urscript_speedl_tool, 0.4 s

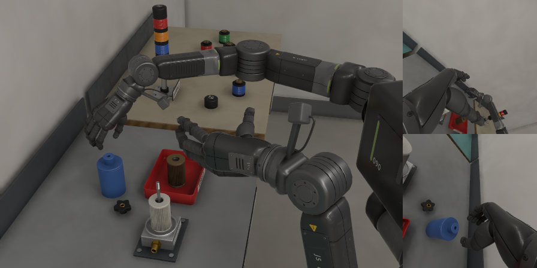R -266 750 1070, -28 93 22, -62 0 -78, 46, tips 15 17 125, 21 77 125, 4 77 125, -12 77 121, -28 80 109. L 21 433 676, -17 6 98, 98 -8 17, 96, tips 15 12 123, 21 -106 124, 4 -106 125, -13 -107 122, -28 -104 102. Camera 1775, -1 57 82, 100 1 0

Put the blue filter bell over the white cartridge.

speedl(in_tool([0.037, 0.003, 0.080, 0.00, 0.00, 0.00]), a=5) # right
rq_move(143) # right
set_thumb([0.000, 0.007, -0.001]) # right
set_index([0.000, -0.008, 0.000]) # right
set_middle([0.000, -0.003, -0.001]) # right
set_ring([0.000, -0.005, 0.000]) # right
set_little([0.000, -0.007, 0.000]) # right
speedl(in_tool([0.000, 0.000, 0.000, 0.00, 0.00, 0.00]), a=5) # left
rq_move(0) # left
set_thumb([0.000, 0.000, 0.000]) # left
set_index([0.000, 0.000, 0.000]) # left
set_middle([0.000, 0.000, 0.000]) # left
set_ring([0.000, 0.000, 0.000]) # left
set_little([0.000, 0.000, 0.000]) # left
